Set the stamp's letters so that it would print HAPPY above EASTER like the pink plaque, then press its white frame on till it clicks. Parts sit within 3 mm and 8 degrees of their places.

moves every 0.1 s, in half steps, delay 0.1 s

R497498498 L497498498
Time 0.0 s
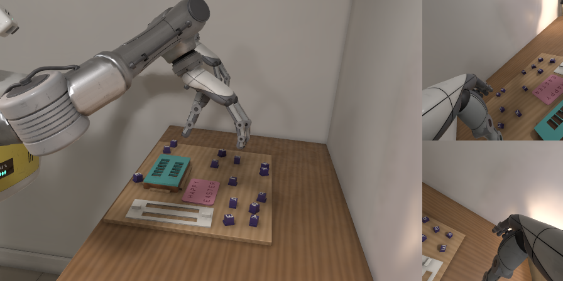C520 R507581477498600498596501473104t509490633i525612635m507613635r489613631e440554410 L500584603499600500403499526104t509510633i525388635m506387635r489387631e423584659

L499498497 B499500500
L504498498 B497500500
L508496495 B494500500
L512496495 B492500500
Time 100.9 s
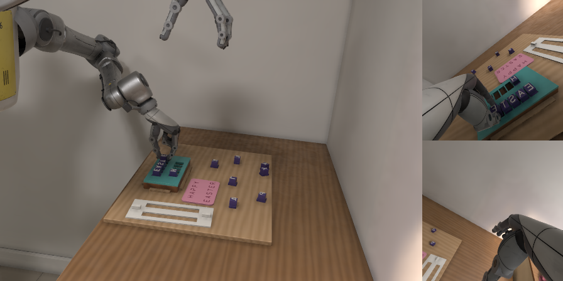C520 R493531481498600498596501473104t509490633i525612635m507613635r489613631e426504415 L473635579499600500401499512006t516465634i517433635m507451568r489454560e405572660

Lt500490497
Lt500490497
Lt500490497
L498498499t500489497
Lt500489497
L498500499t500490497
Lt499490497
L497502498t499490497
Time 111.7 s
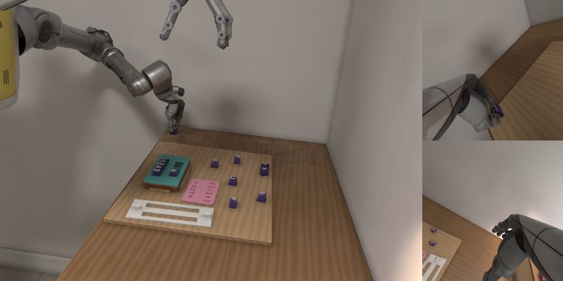C520 R492531481498600498596501473104t509490633i525612635m507613635r489613631e426504414 L476627630499600500458499409007t516466634i517435635m507451567r489453560e398565664

L495478457498534499500t501488496
L496480451498534499500t501488496
L495482446500534500500t501488497
L494484443500532500500t501489497
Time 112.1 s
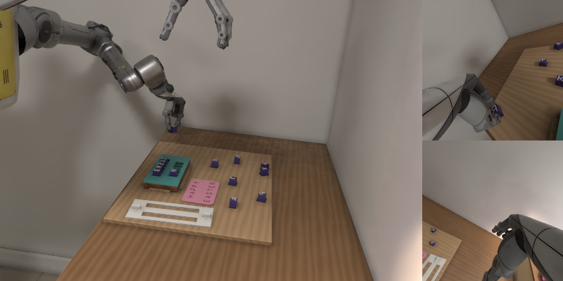C520 R492531481498600498596501473104t509490633i525612635m507613635r489613631e426504414 L476623621499600500437499423007t516466634i517435635m507451567r489453560e398560665

L495486441498532499500t501489497
L494490443497534501500t501488497e514498497
L494492443497534501500t501488497
L494492443500532500500t501488497
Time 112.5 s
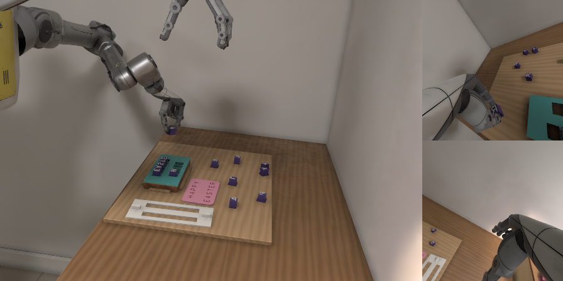C520 R493531481498600498596501473104t509490633i525612635m507613635r489613631e426504414 L475621609498600500419499441007t516466634i517435635m507451567r489453560e400560664

L495494446500532500500t501488497
L495498450498532499500t501488497
L495498450498534499500t501488497i502511497
L494500455498534499500t501488497e509498496
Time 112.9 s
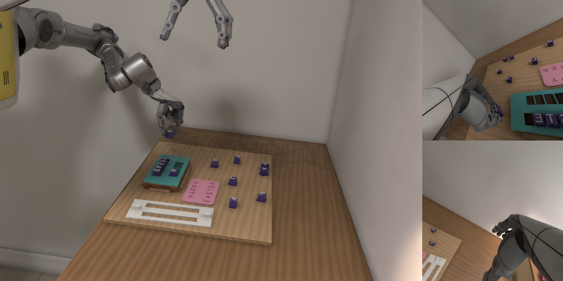C520 R493531481498600498596501473104t509490633i525612635m507613635r489613631e426504415 L475621597499600500407499462007t516466634i517435635m507451567r489453560e403562663

L496502460498532499500t501488497
L494506466497532501500t501488496
L496506472497534501500t501489496
L497506477500534500500t501489496
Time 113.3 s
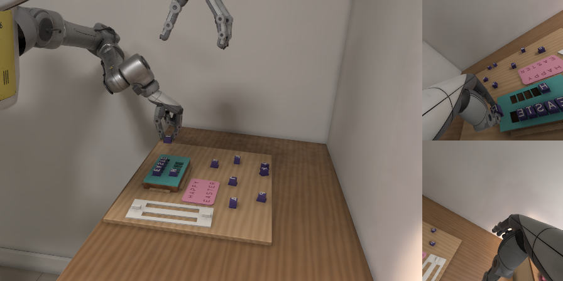C520 R493531481498600498596501473104t509490633i525612635m507613635r489613631e426504415 L474622589499600500401499486007t516466634i517435636m507451567r489453560e404562663

L497508482500532500500t501489497
L497514486498528499500t501489497
L497524489498518499500t501489497
L498530492498510499500t501489497
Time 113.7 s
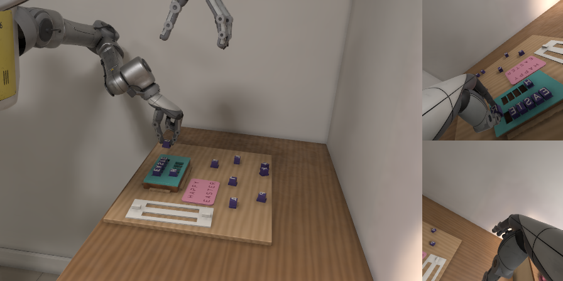C520 R493531481498600498596501473104t509490633i525612635m507613635r489613631e426504415 L474625586499600501400499509007t516466634i517435636m507451567r489453560e403560664

L496528495t501489497
L497520498
hold
hold
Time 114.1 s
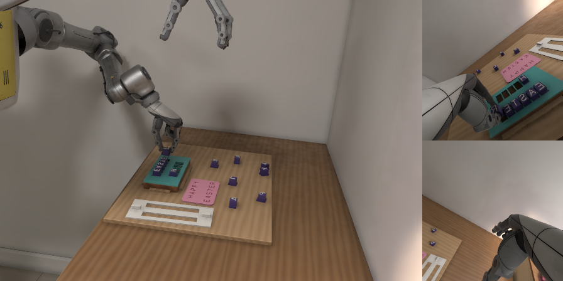C520 R493531481498600498596501473104t509490633i525612635m507613635r489613631e426504415 L474630585499600500401499512007t516466634i517435636m507451567r489453560e402565663

hold
L496506500
L496514502500498500500
L496518502
L496516500
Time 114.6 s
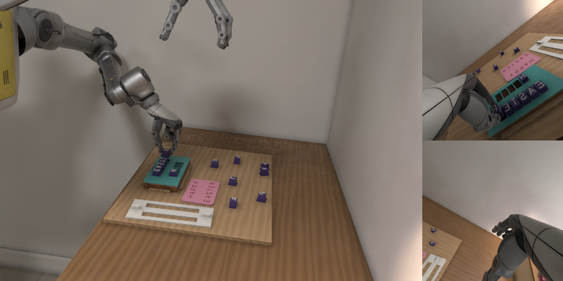C520 R493531481498600498596501473104t509490633i525612635m507613635r489613631e426504415 L474632585499600500401499511007t516466634i517435636m507451567r489453560e402566663

L497510498
hold
hold
hold
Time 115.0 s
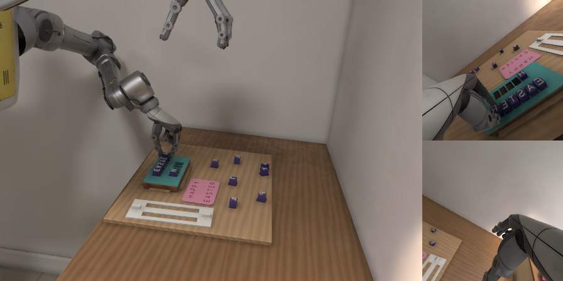C520 R493531481498600498596501473104t509490633i525612635m507613635r489613631e426504415 L474635585499600500401499511007t516466634i517435636m507451567r489453560e401569662

hold
L498498499
hold
L498500499
L498500499
L498500499
L498500499
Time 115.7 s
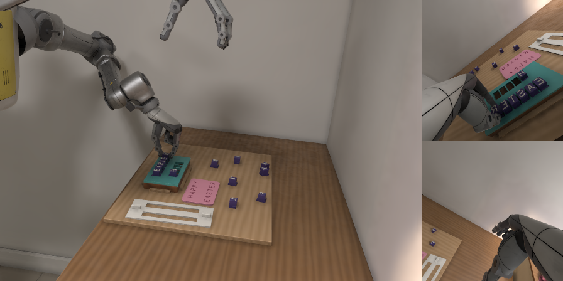C520 R493531481498600498596501473104t509490633i525612635m507613635r489613631e426504415 L474635586499600500401499511007t516466634i517435636m507451567r489453560e401569662

L498502499
hold
L498500499
L498500499
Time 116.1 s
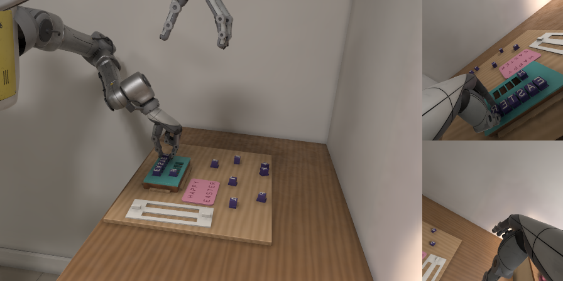C520 R493531481498600498596501473104t509490633i525612635m507613635r489613631e426504415 L474636585499600500401499511007t516466634i517435636m507451567r489453560e401570662

L498500499
L498500499
hold
hold
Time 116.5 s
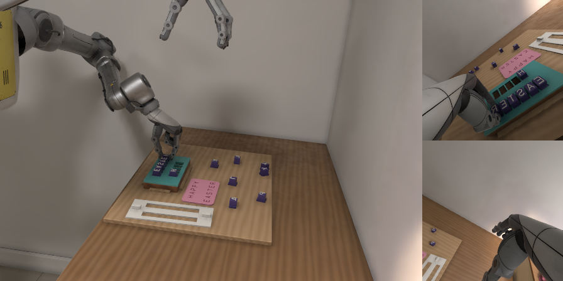C520 R492531481498600498596501473104t509490633i525612635m507613635r489613631e426504415 L474636585499600500401499511007t516466634i517435636m507451567r489453560e401570662

hold
Lt501494499i501506498
Lt500499500i500500501
Lt500501500i500499500
hold
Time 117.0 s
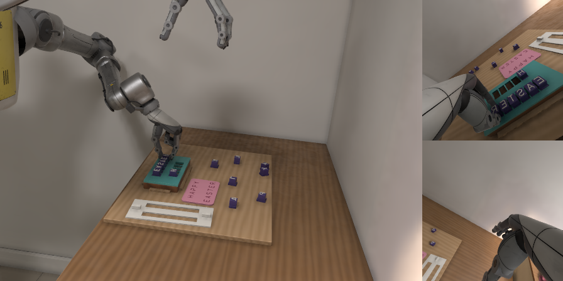C520 R493531481498600498596501473104t509490633i525612635m507613635r489613631e426504415 L474636585499600500401499511008t516467634i517434636m507451567r489453560e401570662

Lt500501500i500499499
hold
Lt499504500i499495500m500500501
Lt499506500i499494500m500500502r500502505
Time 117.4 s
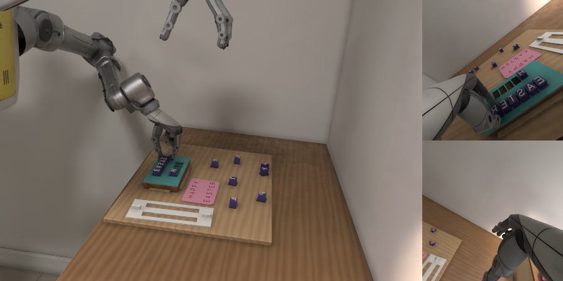C520 R493531481498600498596501473104t509490633i525612635m507613635r489613631e426504415 L474636585499600500401499511010t515468634i517433636m507451567r489453560e401570662

Lt499504500i499496500m500502508
Lt500501500m500501505r500501506
Lt500498500m500501508r500501506
Lr500501505
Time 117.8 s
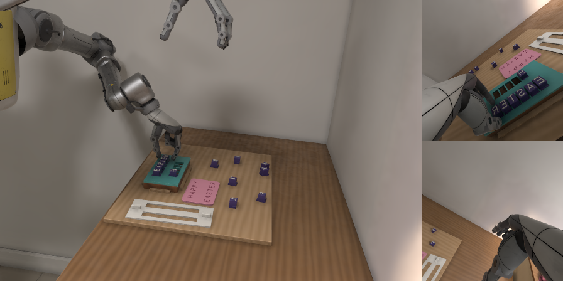C520 R493531481498600498596501473104t509490633i525612635m507613635r489613631e426504415 L474636585499600500401499511017t515473634i516427636m507453573r489455565e401570662

L496496500m500500506r500501504
Lm500500502r500501502
Lm500500502
hold
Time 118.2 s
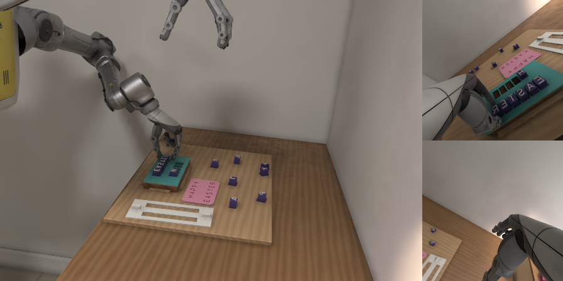C520 R493531481498600498596501473104t509490633i525612635m507613635r489613631e426504415 L474636586499600500401499511015t515471634i516427636m507453579r489457571e401570662

hold
L498488499
L499474497
L505462491500498500500
L515458486502494501500e533486492
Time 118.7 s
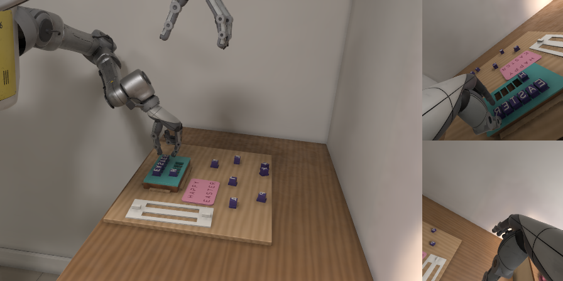C520 R493531481498600498596501473104t509490633i525612635m507613635r489613631e426504415 L474633585499600500401499511015t515471634i516427636m507453580r489457571e401568662

L526464480502482501500
L532472477500470500500
L541480471500466500500
L546482465500466500500
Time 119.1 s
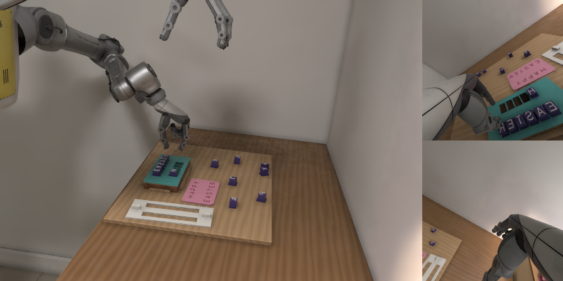C520 R493531481498600498596501473104t509490633i525612635m507613635r489613631e426504414 L481626581499600500400499494015t515471634i516427636m507453580r489457571e409571659

L554484460500466500500
L559488456503468499500
L563492453503470499500e581542418
L565494453501470498500
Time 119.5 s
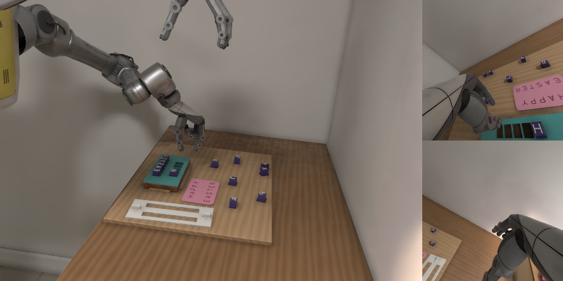C520 R493531481498600498596501473104t509490633i525612635m507613635r489613631e426504414 L493623573498600500405498470015t515471634i516427636m507453580r489457571e424583645

L565496453501472498500
L564496452501474498500
L564498454501474498500
L564500454501474498500e557506415
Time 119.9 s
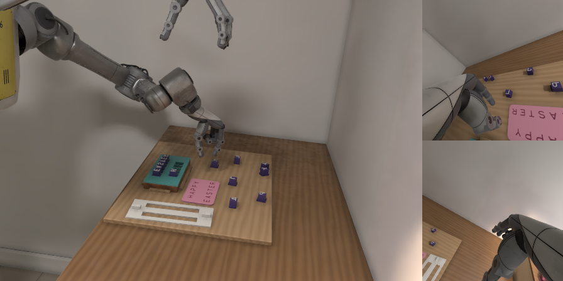C520 R493531481498600498596501473104t509490633i525612635m507613635r489613631e426504415 L508623563498600499413498451015t515471634i516427636m507453580r489457571e439590628

L566500455501474498500
L567498458501472498500
L564502459501472498500
L560504459501472498500
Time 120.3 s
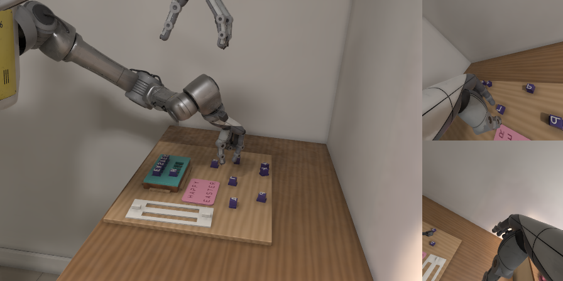C520 R493531481498600498596501473104t509490633i525612635m507613635r489613631e426504415 L523624553498600500425498434015t515471634i516427636m507453580r489457571e451591609

L560506459499468497500
L560508459499466497500e537480403
L554510464501466498500
L549512469501466498500
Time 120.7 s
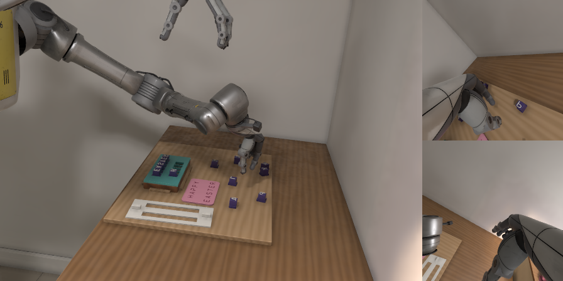C520 R493531481498600498596501473104t509490633i525612635m507613635r489613631e426504415 L537625545498600499443498418015t515471634i516427636m507453580r489457571e460588589

L539518474500466496500
L528520480500468496500
L520526486501474498500
L512530491501480498500
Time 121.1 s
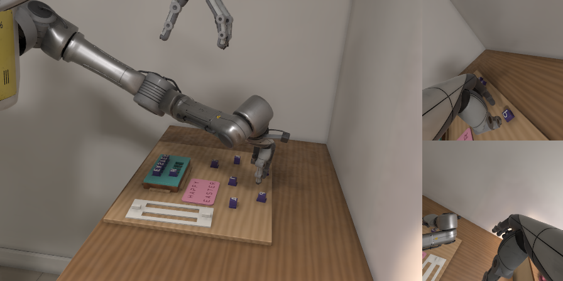C520 R493531480498600498596501473104t509490633i525612635m507613635r489613631e426504415 L546630539498600499465498406015t515471634i516427636m507453580r489457571e464583570

L504530498
L499526502
L498516503
hold
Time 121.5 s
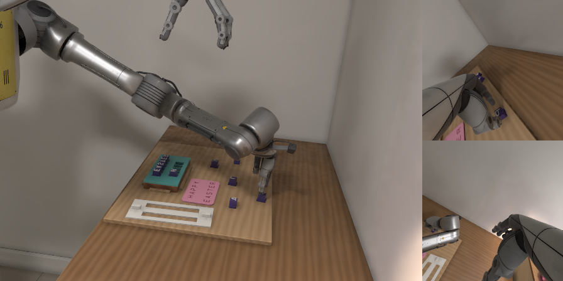C520 R492531480498600498596501473104t509490633i525612635m507613635r489613631e426504415 L547636538499600499471499404015t515471634i516427636m507453580r489457571e464582561

hold
hold
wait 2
L495498501
hold
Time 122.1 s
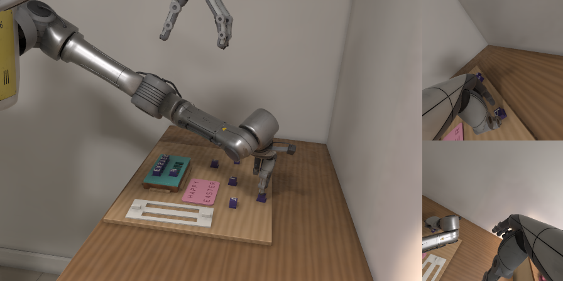C520 R493531480498600498596501473104t509490633i525612635m507613635r489613631e426504415 L547636538499600499471499404015t515471634i516427636m507453580r489457571e464583561

L496498502
hold
hold
L496498500
L496502500
